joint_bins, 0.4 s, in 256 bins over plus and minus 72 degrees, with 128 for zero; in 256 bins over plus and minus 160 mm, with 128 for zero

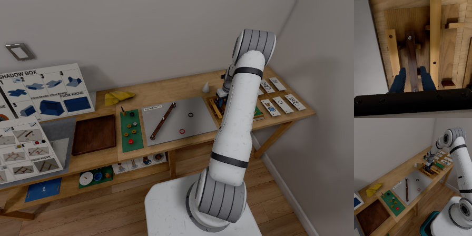R joints 31 53 90 0 37 -33, 571 -308 67, 0 0 -100, 3 -100 0, 30. Torso joints 580. Base. Head -14 53. Camera -4 132 803, 58 -14 -80, -24 -97 0

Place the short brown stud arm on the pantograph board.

128 131 127 128 126 128 69 128 128 128 128 128 128
